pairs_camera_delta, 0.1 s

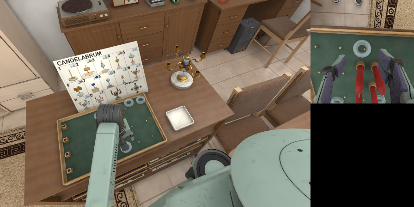R -143 170 684, -2 55 84, -90 36 -25, 68. Base. Camera 763, 2 -55 -83

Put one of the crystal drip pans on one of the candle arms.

position x=+0 y=+14 z=+21 rotation rx=-0.3 ry=-0.3 rz=+0.1 grip=+3 | base forward=+0 left=+0 turn_left=+0.0
